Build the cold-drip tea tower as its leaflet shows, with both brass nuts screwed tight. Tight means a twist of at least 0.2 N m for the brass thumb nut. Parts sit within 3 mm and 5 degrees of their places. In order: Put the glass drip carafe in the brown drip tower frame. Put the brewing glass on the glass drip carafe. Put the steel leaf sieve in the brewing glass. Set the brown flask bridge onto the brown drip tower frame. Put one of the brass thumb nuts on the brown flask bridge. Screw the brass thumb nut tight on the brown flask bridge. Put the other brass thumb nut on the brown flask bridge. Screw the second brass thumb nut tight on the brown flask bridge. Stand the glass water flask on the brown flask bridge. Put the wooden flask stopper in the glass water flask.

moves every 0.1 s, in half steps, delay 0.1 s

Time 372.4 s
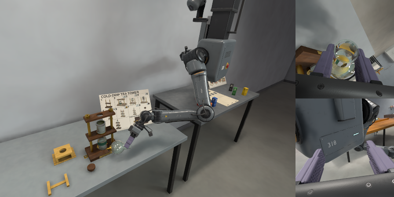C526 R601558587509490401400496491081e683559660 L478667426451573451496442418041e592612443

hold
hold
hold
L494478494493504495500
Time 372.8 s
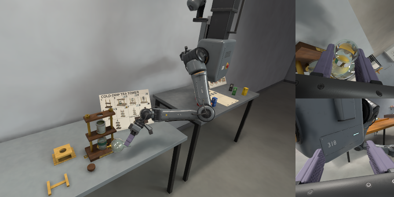C526 R601558587509490401400496491081e683559660 L478664426451573451496442418041e593612442

L486452486486510491500
L478428479482514485500
L477414477479516482500
L477408477478518479500
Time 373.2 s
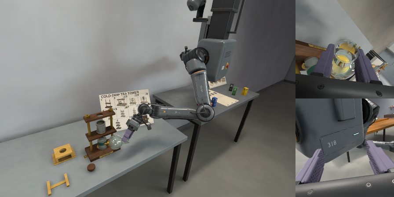C526 R601558587509490401400496491081e683559660 L475653423454572447483435426041e589609436

L476410478477518477500
L477414481478518479500
L476418483478520479500
L479426486480522480500
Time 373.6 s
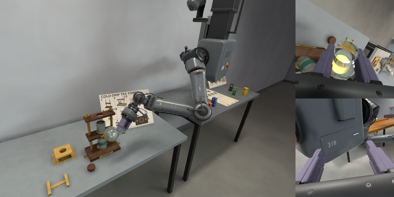C526 R601558587509490401400496491081e683559660 L470631418459569441459428444041e579604429

L480432491480524480500
L481438495482524481500
L481440495481524482500
L482444498481526482500
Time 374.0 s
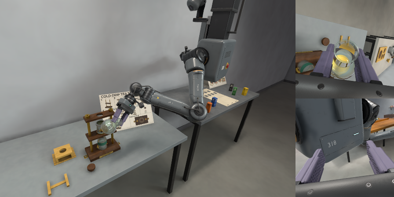C526 R601558587509490401400496491081e683559660 L465617416458567439439429465041e573605430

L482448498481526482500
L483452500480526484500
L482454502480526484500
L484456503480526484500
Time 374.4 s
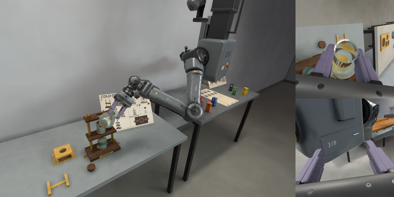C526 R601558587509490401400496491081e683559660 L462606416455564438424436489041e568606431

L483456505480526484500
L485460507480528484500
L484462509482528485500
L482464508482526485500
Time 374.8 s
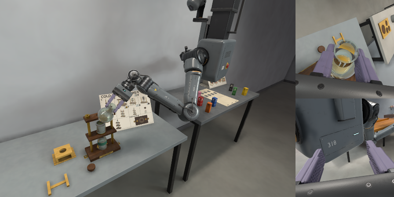C526 R601558587509490401400496491081e683559660 L458597418450561439417446515041e563608434

L481464510480526484500
L481464510480526484500
L480468514482528485500
L479472518483528483500
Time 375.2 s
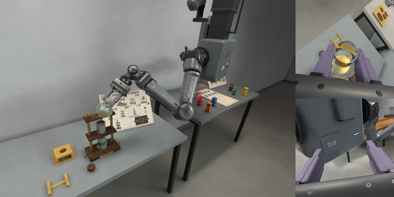C526 R601558587509490401400496491081e683559660 L454589420444558441417461540041e556609439

L478474520483528483500
L475476521484528486500
L472480524486530486500
L469486531486532484500
